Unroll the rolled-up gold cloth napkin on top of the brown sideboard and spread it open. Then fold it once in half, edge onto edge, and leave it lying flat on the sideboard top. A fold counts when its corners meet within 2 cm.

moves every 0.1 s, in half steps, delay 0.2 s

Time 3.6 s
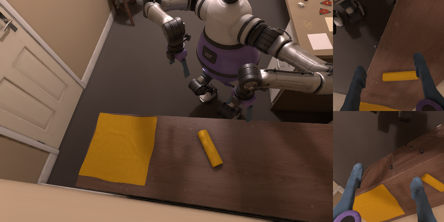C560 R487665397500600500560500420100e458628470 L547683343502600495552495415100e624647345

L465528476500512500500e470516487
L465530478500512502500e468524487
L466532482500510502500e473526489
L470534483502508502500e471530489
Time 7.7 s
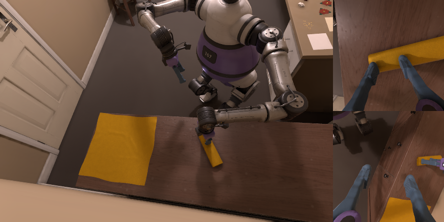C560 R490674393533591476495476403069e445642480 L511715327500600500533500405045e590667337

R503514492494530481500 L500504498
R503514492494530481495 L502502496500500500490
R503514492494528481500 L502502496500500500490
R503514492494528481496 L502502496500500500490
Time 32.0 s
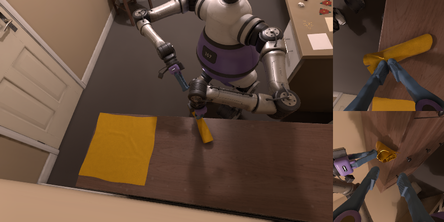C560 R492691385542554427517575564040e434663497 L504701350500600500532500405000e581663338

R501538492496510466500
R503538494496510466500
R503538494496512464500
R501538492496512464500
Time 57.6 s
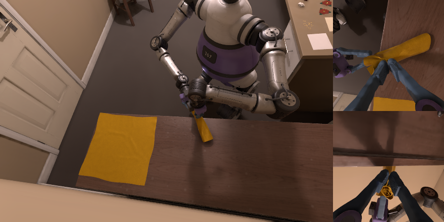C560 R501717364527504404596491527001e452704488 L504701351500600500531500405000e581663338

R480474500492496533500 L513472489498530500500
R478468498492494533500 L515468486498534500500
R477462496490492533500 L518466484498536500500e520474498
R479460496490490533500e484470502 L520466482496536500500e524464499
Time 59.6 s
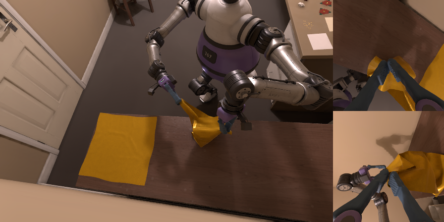C560 R485665350549506413522596519001e449684476 L527664314489596474417477449000e603648339

R496448482483492530500 L511470457483532494500
R498448484483492530500 L510472461485532494500
R500450484481492532500 L508472463485532494500
R502450486481494532500 L508474465483534492500
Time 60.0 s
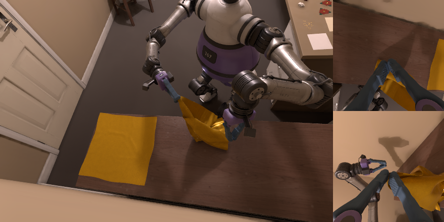C560 R485651346554507416494600505001e454675467 L530656303486593466405477478000e604646339

R505452487481494530500 L508476467483532490500
R505454487481492530500 L509476469483530490500e506488503
R505458487481492530500 L507478471483530490500
R505462489481492528500 L505480475485528492500
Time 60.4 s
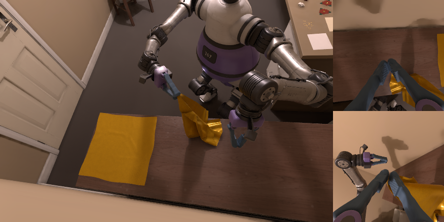C560 R485640343557508418471595489001e458667462 L532650295483589459402483505000e605645340

R503466490481492528500 L502484480487526491500
R501472490481492526500 L502486486489524491500
R501478492482494524500 L501488490491518491500
R502486496487498513500 L499494494495510494500
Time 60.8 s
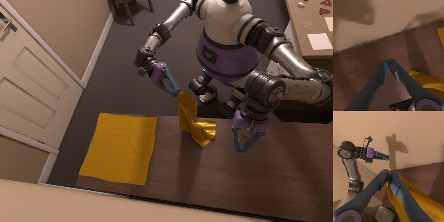C560 R486632340560509421452584473001e463659457 L533647291480586454404492526000e606644340

hold
R500500500500500500500 L500500500
hold
R500500500
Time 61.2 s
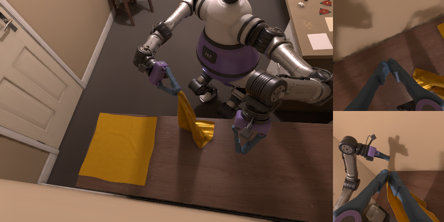C560 R486631340561508421448579468001e465658456 L532646290480586453405495531000e605644340

hold
hold
hold
hold
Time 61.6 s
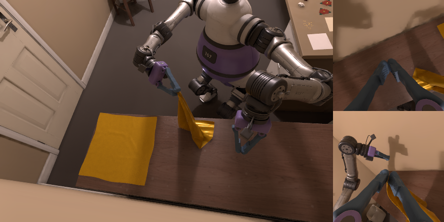C560 R486631340561509421448579468001e465658456 L533646290480586453405495531000e605644340

hold
hold
hold
hold
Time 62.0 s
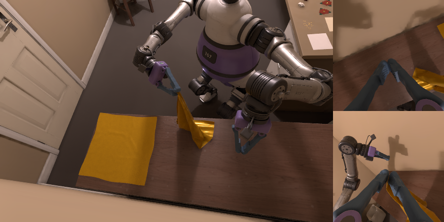C560 R486631340561508421448579468001e465658456 L533646290480586453405495531000e605644340

hold
hold
hold
hold
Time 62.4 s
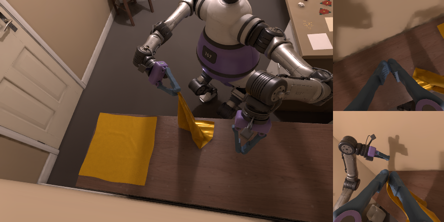C560 R486631340561508421448579468001e465658456 L533646290480586453405495530000e605644340

hold
hold
hold
hold
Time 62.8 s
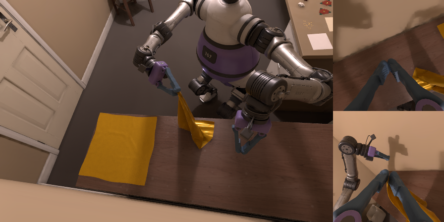C560 R486631340561508421448579468001e465658456 L533646290480586453405495530000e605644340

hold
hold
hold
hold
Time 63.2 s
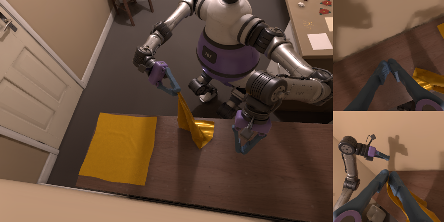C560 R486631340561508421448579468001e465658456 L533646290480586453405495530000e605644340

hold
hold
hold
hold
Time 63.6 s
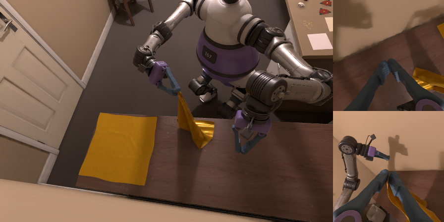C560 R486631340561509421448579468001e465658456 L533646290480586453405495531000e605644340

hold
hold
hold
hold
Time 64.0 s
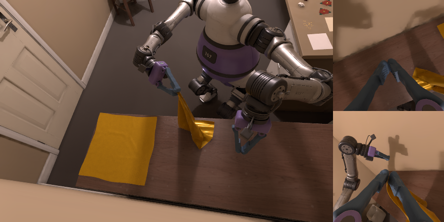C560 R486631340561508421448579468001e465658456 L533646290480586453405495530000e605644340

hold
hold
hold
hold
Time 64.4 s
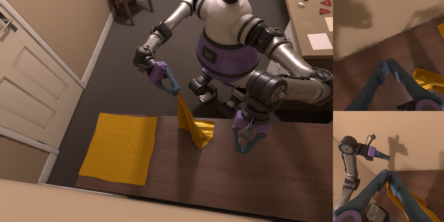C560 R486631340561508421448579468001e465658456 L533646290480586453405495531000e605644340

hold
hold
hold
hold
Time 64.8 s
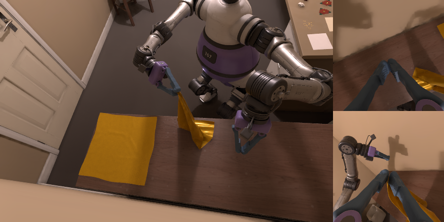C560 R486631340561508421448579468001e465658456 L533646290480586453405495531000e605644340

hold
hold
hold
hold
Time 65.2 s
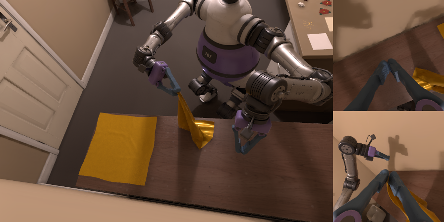C560 R486631340561508421448579468001e465658456 L533646290480586453405495531000e605644340

hold
hold
hold
hold
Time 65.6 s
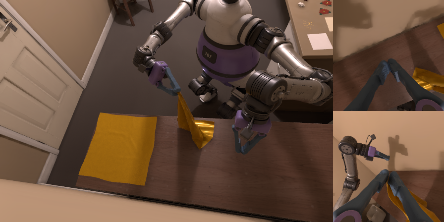C560 R486631340561508421448579468001e465658456 L533646290480586453405495530000e605644340

hold
hold
hold
hold
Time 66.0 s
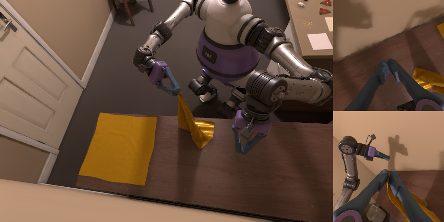C560 R486631340561508421448579468001e465658456 L533646290480586453405495530000e605644340

hold
hold
hold
hold
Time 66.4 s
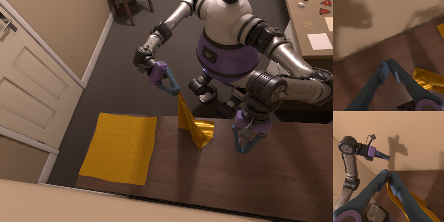C560 R486631340561508421448579468001e465658456 L533646290480586453405495530000e605644340

hold
hold
hold
hold
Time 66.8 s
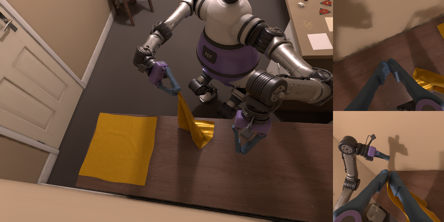C560 R486631340561508421448579468001e465658456 L533646290480586453405495530000e605644340

hold
hold
hold
hold
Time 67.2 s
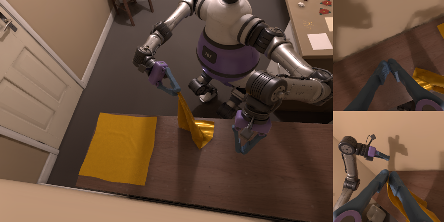C560 R486631340561508421448579468001e465658456 L533646290480586453405495531000e605644340

hold
hold
hold
hold
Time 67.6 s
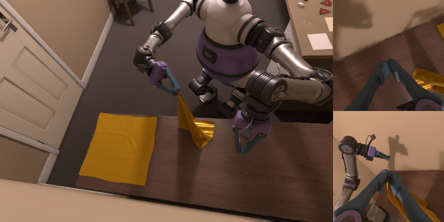C560 R486631340561508421448579468001e465658456 L533646290480586453405495530000e605644340

hold
hold
hold
hold
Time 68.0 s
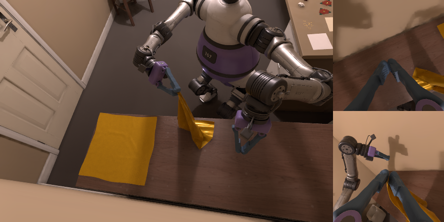C560 R486631340561508421448579468001e465658456 L533646290480586453405495530000e605644340

hold
hold
hold
hold
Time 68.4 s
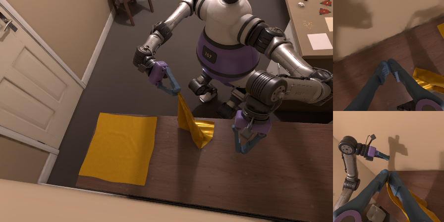C560 R486631340561508421448579468001e465658456 L533646290480586453405495531000e605644340

hold
hold
hold
hold
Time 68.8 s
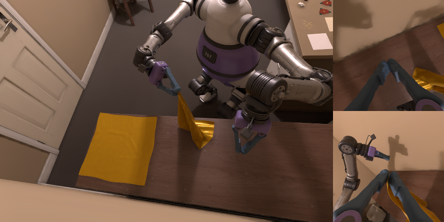C560 R486631340561508421448579468001e465658456 L533646290480586453405495530000e605644340

hold
hold
hold
hold
